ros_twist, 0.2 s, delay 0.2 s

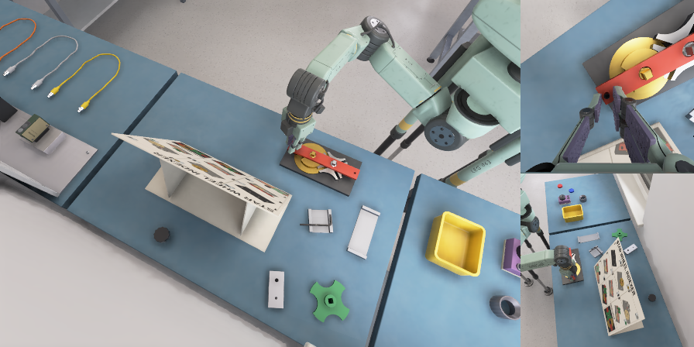R 638 -213 63, 0 1 -100, -6 100 1, 18. Base. Camera 942 94 776, -21 -34 -92, -87 49 2

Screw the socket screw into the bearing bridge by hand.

twist: {linear: {x: 0.000, y: 0.000, z: 0.000}, angular: {x: 0.00, y: 0.00, z: 0.00}}
gripper: {position: 0.007}
cmd_vel: {linear: {x: 0.000, y: 0.000}, angular: {z: 0.00}}
